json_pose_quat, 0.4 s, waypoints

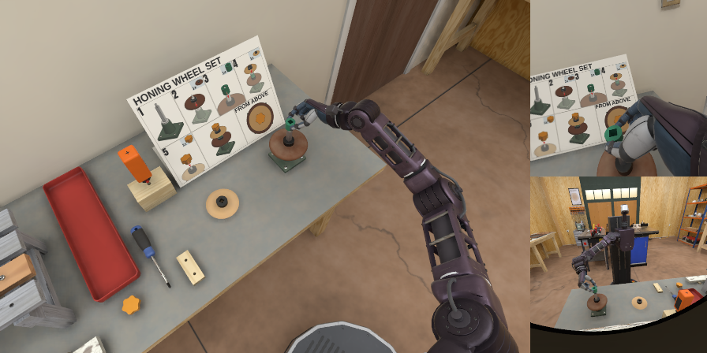R 598 -438 178, 51 60 -61, 76 -65 -1, 12, tips 13 22 104, 13 56 105, 5 38 52, -8 35 47, -18 35 43. Base. Camera 317 49 846, 30 -39 -87, -80 -60 -1
{"arm": {"position": [0.598, -0.438, 0.178], "rotation": [0.186, -0.817, -0.372, -0.399], "gripper": 0.012, "thumb": [0.013, 0.022, 0.104], "index": [0.013, 0.056, 0.105], "middle": [0.005, 0.038, 0.052], "ring": [-0.008, 0.035, 0.047], "little": [-0.018, 0.035, 0.043]}, "base": [0.000, 0.000, 0.000]}

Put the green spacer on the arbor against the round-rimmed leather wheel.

{"arm": {"position": [0.598, -0.438, 0.167], "rotation": [0.187, -0.816, -0.373, -0.399], "gripper": 0.000, "thumb": [0.016, 0.052, 0.092], "index": [0.018, 0.025, 0.090], "middle": [0.005, 0.037, 0.053]}}
